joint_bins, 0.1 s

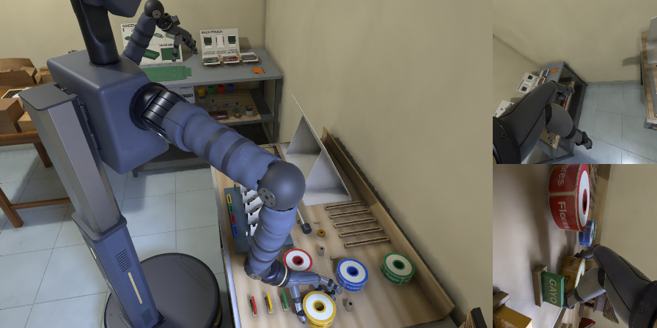R joints 32 89 -122 102 -32 -69 111, 151 -655 33, -13 -73 -67, 99 -17 0, 89, tips 17 -4 124, 22 100 126, 4 101 127, -14 119 117, -31 111 98. L joints 52 39 -13 115 46 -115 28, 528 295 421, 0 0 -100, -100 0 0, 96, tips 15 12 123, 21 -106 124, 4 -106 125, -13 -107 122, -28 -104 102. Torso joints 788. Base. Camera -305 -808 891, 58 53 -62, 67 -75 -1

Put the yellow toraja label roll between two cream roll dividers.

128 128 128 128 128 128 128 183 128 132 128 129 124 128 129 125 129 128 128 128 128 128 128 128 128 128 128 128 128 128 255 128 128 128 128 128 128 128 128 128 128 128 128 128 128 128 128 128 128 128
